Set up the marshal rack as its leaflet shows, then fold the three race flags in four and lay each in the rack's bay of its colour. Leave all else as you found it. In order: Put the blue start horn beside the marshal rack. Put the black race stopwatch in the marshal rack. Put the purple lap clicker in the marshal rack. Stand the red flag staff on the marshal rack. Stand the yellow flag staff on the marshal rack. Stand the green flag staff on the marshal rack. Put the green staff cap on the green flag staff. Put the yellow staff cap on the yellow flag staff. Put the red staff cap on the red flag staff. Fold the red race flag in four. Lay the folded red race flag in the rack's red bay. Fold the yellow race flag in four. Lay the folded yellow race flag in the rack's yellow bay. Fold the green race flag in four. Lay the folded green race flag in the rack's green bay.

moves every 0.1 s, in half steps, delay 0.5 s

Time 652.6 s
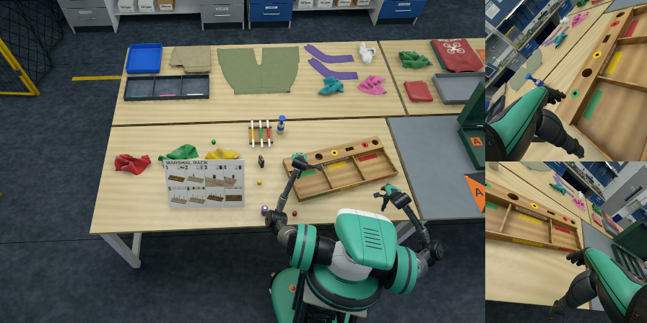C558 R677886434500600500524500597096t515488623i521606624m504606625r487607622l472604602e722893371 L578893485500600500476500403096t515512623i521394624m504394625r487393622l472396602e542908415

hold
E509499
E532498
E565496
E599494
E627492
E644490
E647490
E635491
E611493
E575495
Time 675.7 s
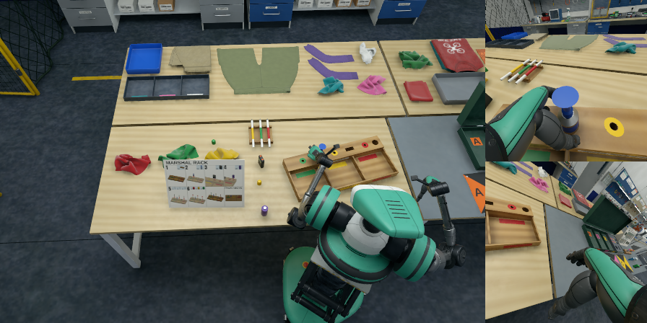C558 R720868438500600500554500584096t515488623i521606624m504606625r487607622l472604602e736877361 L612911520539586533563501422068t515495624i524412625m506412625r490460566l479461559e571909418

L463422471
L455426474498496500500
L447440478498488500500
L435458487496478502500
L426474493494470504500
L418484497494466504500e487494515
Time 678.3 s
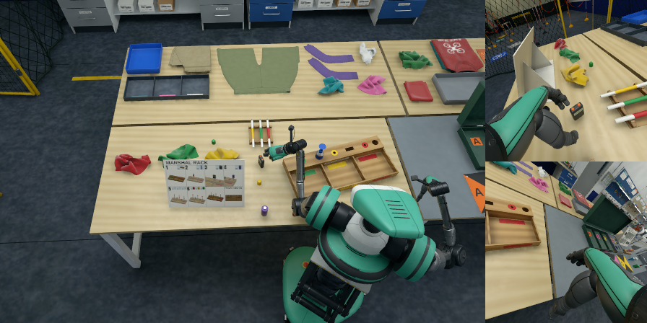C558 R720868438500600500554500584096t515488623i521606624m504606625r487607622l472604602e736877361 L540891508495593537598498519052t515486624i523419625m506419625r490460566l479461559e577905433

L496542512t500503500
L496524506
hold
L500500500
hold
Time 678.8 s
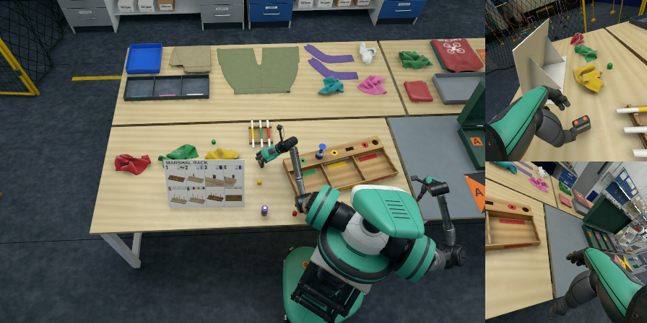C558 R720868438500600500554500584096t515488623i521606624m504606625r487607622l472604602e736877361 L530899509487594532593500537046t515483624i524422625m506422625r490460566l479461559e581904437

hold
L498508502t500497500i500501500m500501500
L496520506t500493500i500503500m500503500r500500498l500500498
L496532510t500498500i500501500m500501500r499500500l501500500
L497536514t500493499i500504500m500504499r500500499l501500499
L496534512t500501500i500502500m500502500r500500501l500500501
L496530510t500497500m500502500
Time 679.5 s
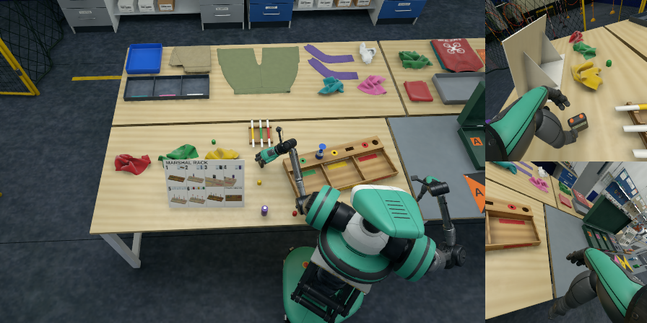C558 R720868438500600500554500584096t515488623i521606624m504606625r487607622l472604602e736877361 L529903510487594532593500537048t515485624i524421625m506421625r490460566l478461560e582904435

L496524506t500503501
L496516504
L498508502
hold
hold
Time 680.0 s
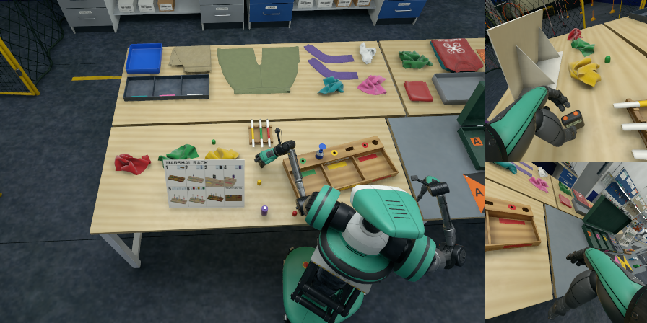C558 R720868438500600500554500584096t515488623i521606624m504606625r487607622l472604602e736877361 L528910513487594532593500537038t515478624i523425625m506425625r490460565l479461559e583905434

hold
Lt500494500i500504500m500504500
hold
Li500504500m500504500
Lt500495500i500504500m500504500
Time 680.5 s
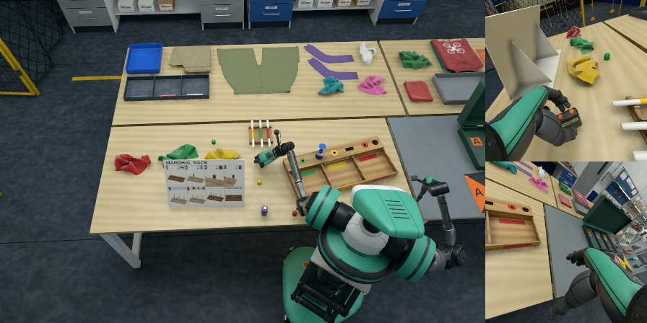C558 R720868438500600500554500584096t515488623i521606624m504606625r487607622l472604602e736877361 L528914514487594532593500537041t515481625i523425625m506425625r490460566l478461560e583905434

Lt500496500i500504500m500504500
Lt500496500i500504500m500504500
Lt500495500i500504500m500504500
Li500504500m500504500
Lt500496500i500504500m500505500
Lt500495500i500505500m500505500
